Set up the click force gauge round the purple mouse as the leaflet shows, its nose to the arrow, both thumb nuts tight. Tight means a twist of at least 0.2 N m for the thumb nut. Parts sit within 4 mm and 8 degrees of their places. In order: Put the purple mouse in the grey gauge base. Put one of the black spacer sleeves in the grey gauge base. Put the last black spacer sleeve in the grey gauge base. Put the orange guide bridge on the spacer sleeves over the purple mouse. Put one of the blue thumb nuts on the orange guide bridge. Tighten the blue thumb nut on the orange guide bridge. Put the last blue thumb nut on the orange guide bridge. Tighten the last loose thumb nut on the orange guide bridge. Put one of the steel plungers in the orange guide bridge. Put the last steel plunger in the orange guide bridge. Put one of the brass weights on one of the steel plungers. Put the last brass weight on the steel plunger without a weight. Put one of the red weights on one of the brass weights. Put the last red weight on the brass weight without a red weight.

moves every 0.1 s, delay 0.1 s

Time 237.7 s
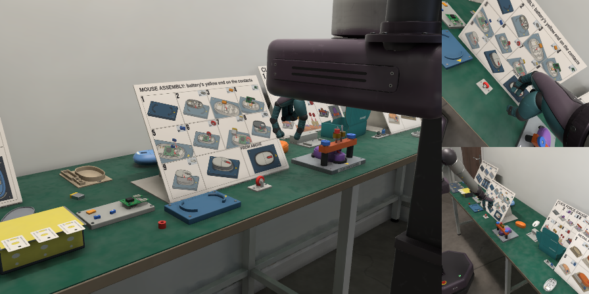C515 R541563509500600500414500551031t515524624i524569625m506569626r490540566l478539560e614440472

R436511441500488500500
R436511442500487500500e429502537
R437511442500487500500e425507533
R438511442500488500500
R438510441500488500500
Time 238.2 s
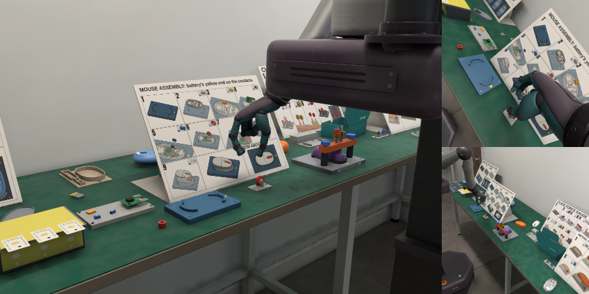C515 R515568485500600500406501535031t515524624i524569625m506569626r490540566l478539560e586439488

R438510441500488500500
R438510440500487500500
R438511441500487500500e412519501
R438512441500487501500
R441516445500488501500
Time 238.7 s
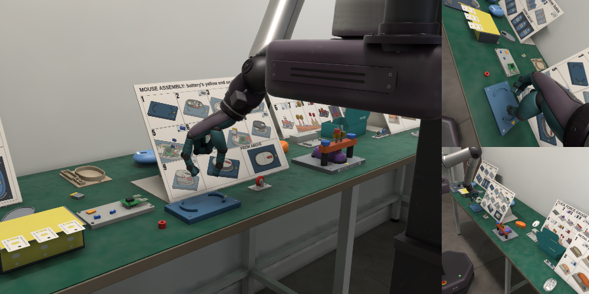C515 R489573462501600500402501518031t515524624i524569625m506569626r490540566l478539560e549444494

R447523450500489501500
R460529461500491500500
R475532475500493500500
R489526488
R497516495
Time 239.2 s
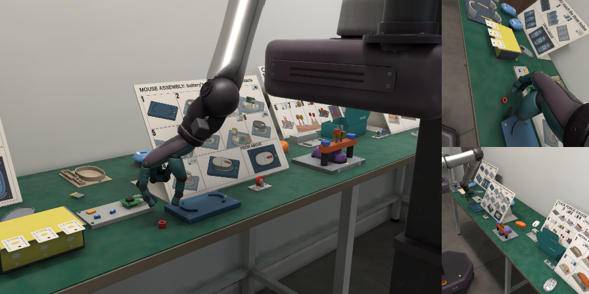C515 R470583445501600500400501505031t515524624i524569625m506569626r490540566l478539560e522456490

R500506499500499501500
hold
hold
hold
hold
hold
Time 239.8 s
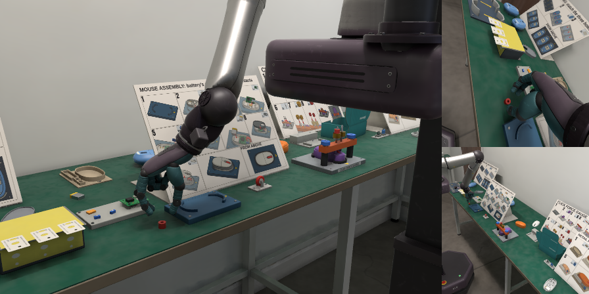C515 R470586444500600500400500503031t515524624i524569625m506569626r490540566l478539560e520461490

R502499500
R503499500
hold
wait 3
R500505501e502508502
R500510501
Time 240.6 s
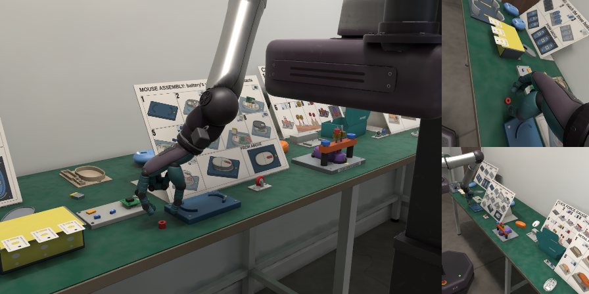C515 R470586444500600500400500503031t515524624i524569625m506569626r490540566l478539560e520461490

R500515501
R501516501
R501514500
R501511500
R501507500
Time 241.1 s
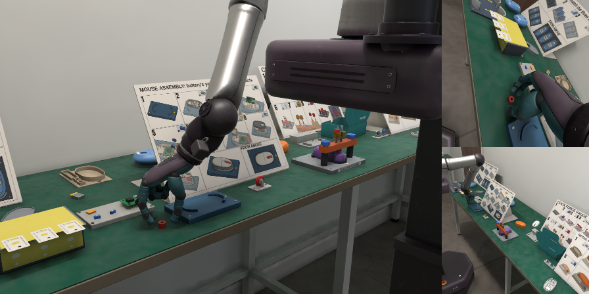C515 R470592445500600500400500503031t515524624i524569625m506569626r490540566l478539560e521467491

hold
hold
hold
Rt500505500i500496500m500494499
hold
Rt500505500i500496500m500494500
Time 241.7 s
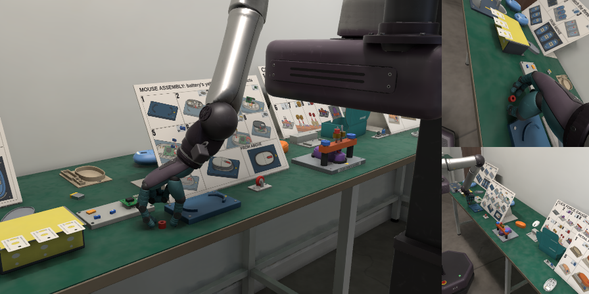C515 R470593445500600500400500503026t515526624i524568625m506566625r490540566l478539560e520469491

Rt500505500i500496500m500496500
Ri500496500m501496500
Rt500504500i500496500m501495500
Rt500504500i500495500m500495500
Rt500505500i500495500m500495500
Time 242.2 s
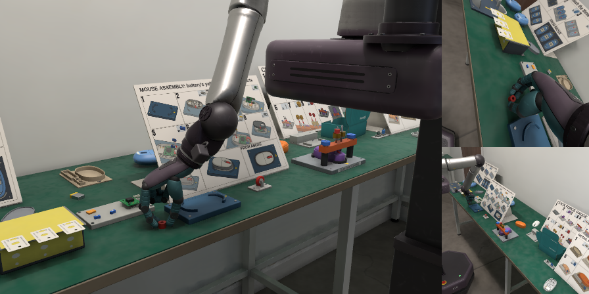C515 R470593445500600500400500503013t515533624i524561625m507559625r490540566l478539560e520469491

Rt500505500i500495500m500495500
Rt500502499i499499499m500499499
Rt500506498i499498499m499497498r500500499l501501499
Rt500510496i499497498m499496497r500500497l501501497
Rt500509497
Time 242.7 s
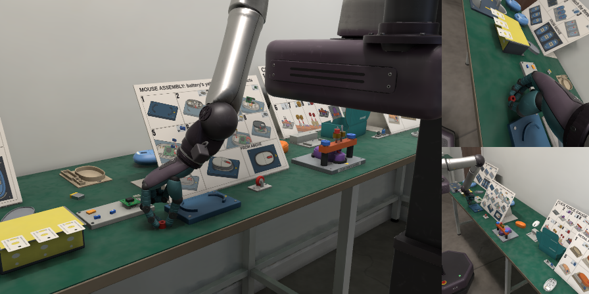C515 R470593445500600500400500503008t515535624i524559625m506556625r490540565l479540559e520469491

Ri499496499r500500497l501500497
R501499499r500500497l500500498
R501496499r500500497l500500498
R501492499i499495499r500500497l500500498
R501485499
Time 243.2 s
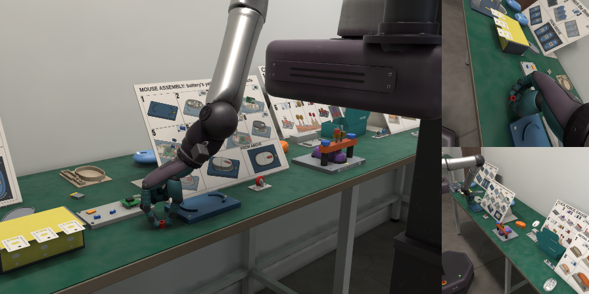C515 R470593445500600500400500503007t515536624i524559625m506556625r490540561l479540555e520468491

R501480500r500501497l500501498
R501483500
hold
Rm500496499r499501498l500501498
hold
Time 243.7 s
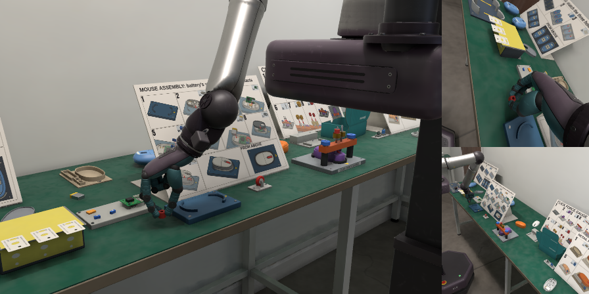C515 R470587445500600500400500503007t515535624i524559626m506556625r490541558l478541553e521462490

hold
R502488501500501500500r500502499
R506477504500503500500e509477500
R518466515500505500500e525465503
R533463528500508500500e544461508
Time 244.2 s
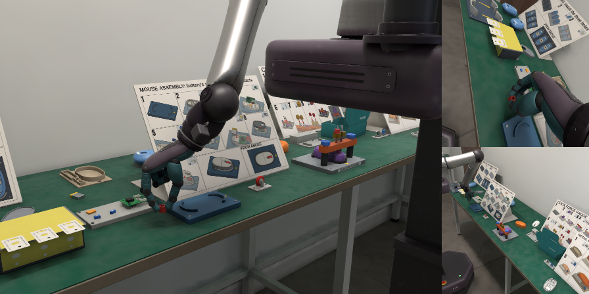C515 R471583445500600500400500505007t515535624i524559626m506556625r490543556l478542551e521459490

R547467541500510500500e563463512
R557474550500511500500e578469512
R563481555500512500500e587475509
R566485557500512500500e591478502
R565487557500512500500e592480494
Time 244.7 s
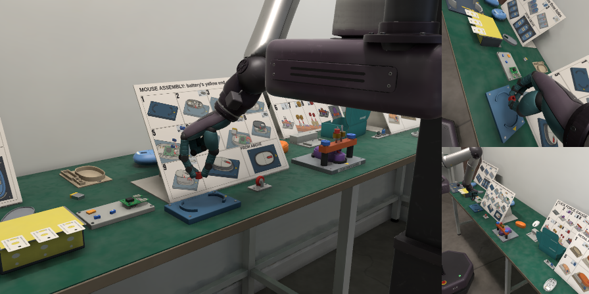C515 R491571464500600500402500519007t515535624i524559626m506556625r490543556l478542551e547445494

R565487556500512500500e590482486
R564487556500511500500e589485478
R565487557500512499500e587488471
R566488557500512499500e584494465
R566487557500512499500e579499461
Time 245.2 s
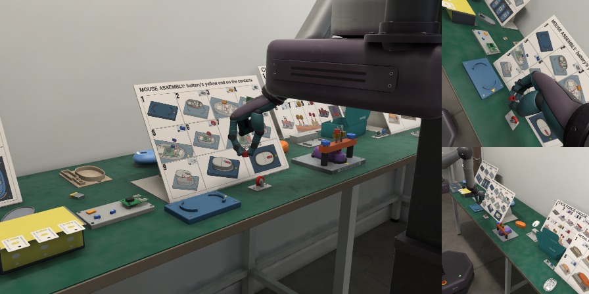C515 R517566487500600499407500536007t515535624i524558626m506556625r490543556l478542551e584438489

R565487556500512500500e573504458
R565487556500512500500
R565487556500512500500
R564487557500512500500
R564487557500512500500
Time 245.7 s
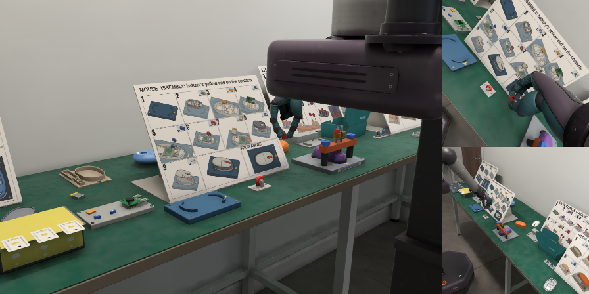C515 R544561511500600499414501551007t515535624i524558626m506556625r490543556l478542551e613440472

R565488557500512500500
R565488557501512500500t499507498i499495498m500496498
R564488557501512500500
R564487557501512500500e515521492
R563488556500512500500e510521498
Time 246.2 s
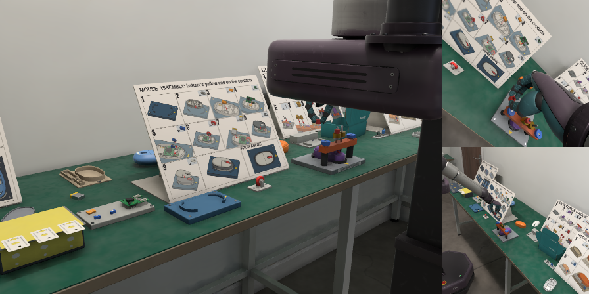C515 R571556535500600499424500565007t515535624i524558625m506556625r490543556l478542551e627447462

R559493552500511500500e506522503
R551499545500510500500e502523508
R537509532501507499500e501524509
R522516519501505499500
R510515508
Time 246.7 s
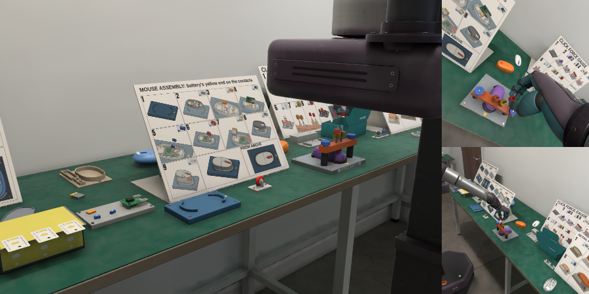C515 R592556554499600499433500575007t515535624i524558625m506556625r490543556l478542551e629456463

hold
hold
hold
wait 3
R498499498
hold
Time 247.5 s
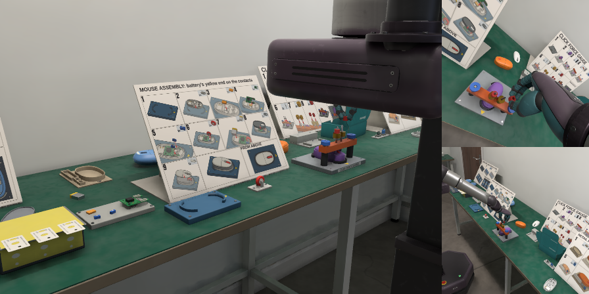C515 R594559556500600500435500576007t515535624i524558625m506556625r490543556l478542551e629460464

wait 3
R499500499
R497501497
R496502496
R495503496
R496503496500500501500
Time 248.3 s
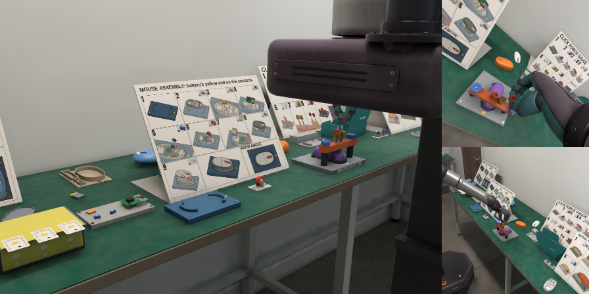C515 R593560555500600500435500576007t515535624i524558625m506556625r490543556l478542551e629460464

R496503496
R496504496
R497504497
R498504498
R499504499t501508498
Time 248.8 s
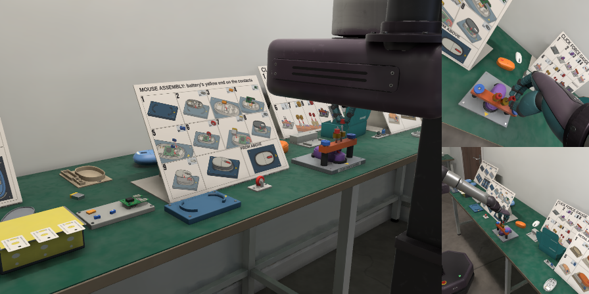C515 R591561554499600500435500576007t515535624i524558625m506556625r490543556l478542551e630461464

R499504499
R499504499
R499504499
R500504499
R500504499
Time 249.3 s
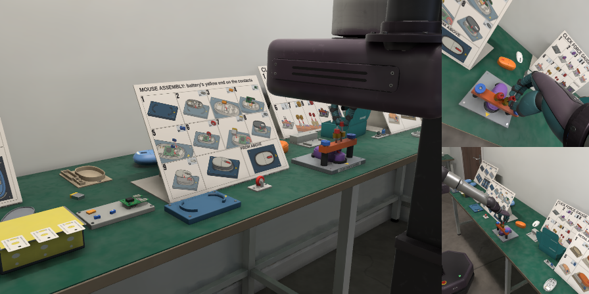C515 R591563554499600500435500576007t515535624i524558625m506556625r490543556l478542551e630462464

R500505499
R500505499
R499506498
R499506498
R499506498
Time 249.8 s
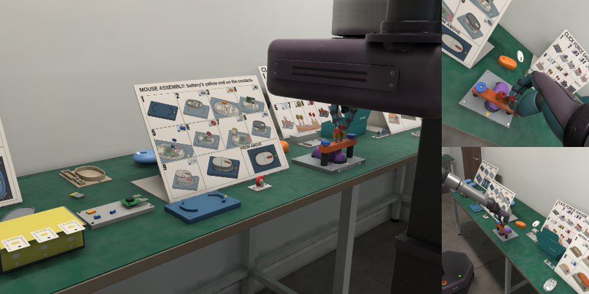C515 R591566554499600500435500576007t515535624i524558625m506556625r490543556l478542551e630464465

R500504498
R500502499
hold
hold
Rt500504499i500498499m500498499
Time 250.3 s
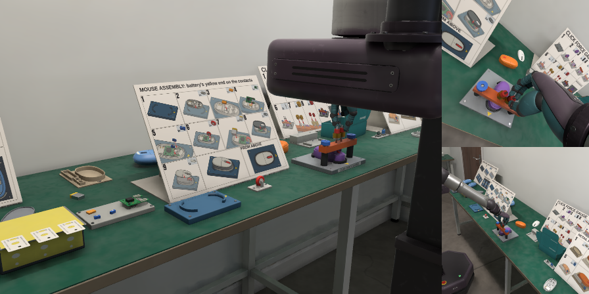C515 R591567553499600500435500576007t515535624i524558625m506556625r490543556l478542551e630465465

Rt500499500i500499500m500499500
Rt500498500i500502500m500502500
Rt500496500i500504500m500504500
Rt500490500i500511500m500513500r500499502l500499501
Ri500511500m500513500r500496503l501497503
Rt500494500i500507500m500509500r500499505l501498505
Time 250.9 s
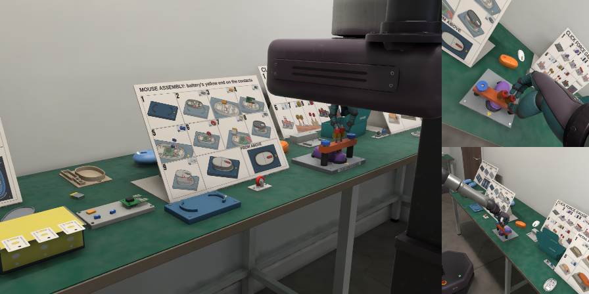C515 R591567553499600500435500576022t515528625i524565625m506564625r490542557l478541552e630465465

Ri500502500m500502500r500499504
Rr500500506l500500502
Rr500499505l500500502
R500494499
R500483499r500500502l500500502
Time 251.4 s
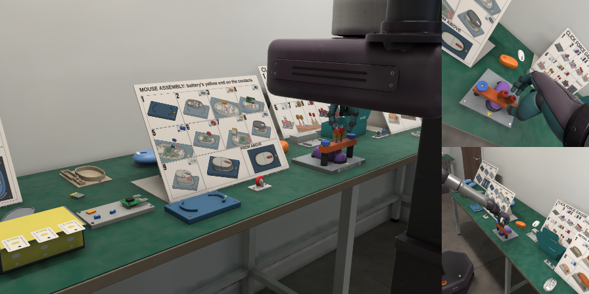C515 R591567553499600500435500576031t515524624i524570625m506569625r490540565l478539557e630465465

R503471495
R510460488l501500502
R515459482
R517465480
R513476483
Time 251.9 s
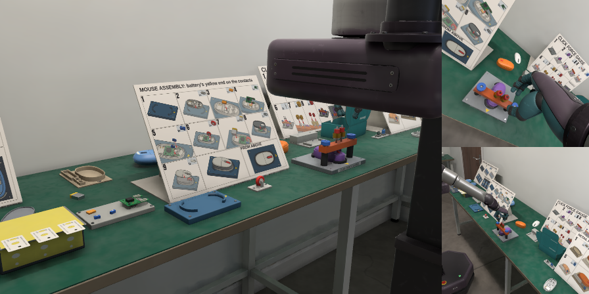C515 R595555550499600500435500576031t515524624i524570625m506569625r490540566l479539559e631456460

R507487489
R503494495
hold
hold
hold
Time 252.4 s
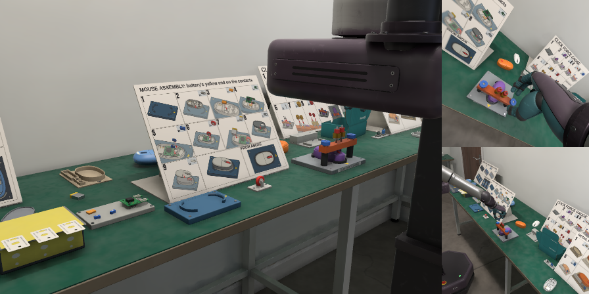C515 R597550547499600500435500576031t515524624i524570625m506569625r490540566l479539559e633452455

hold
hold
hold
hold
hold
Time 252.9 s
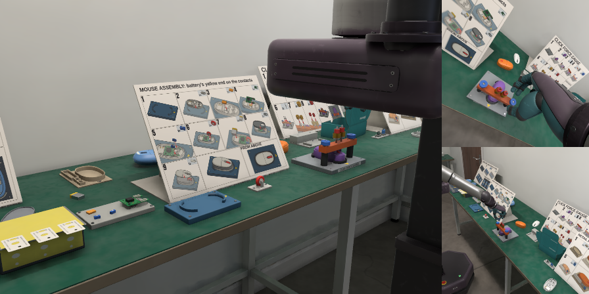C515 R597550547499600500435500576031t515524624i524570625m506569625r490540566l479539559e633452455

hold
hold
hold
hold
hold
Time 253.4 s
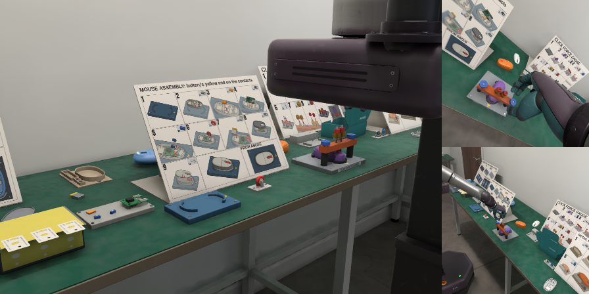C515 R597550547499600500435500576031t515524624i524570625m506569625r490540566l479539559e633452455

done
